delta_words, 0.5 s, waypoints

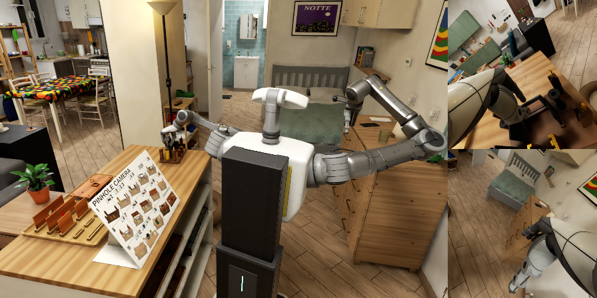R 606 481 1287, 0 100 0, 44 0 90, 104, tips 9 -10 133, 25 112 135, 7 113 135, -11 113 131. L -349 721 1611, -6 100 2, 100 6 -7, 5, tips 16 -35 133, 17 -65 135, 7 -46 72, -12 -46 64. Base. Camera 808, 0 42 91, 100 0 0

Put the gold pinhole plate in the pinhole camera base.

R right 0 tipaway 0 L left 3 up 76 near 6 close 2t500498501i500500501m500500506r501502506 B500500500
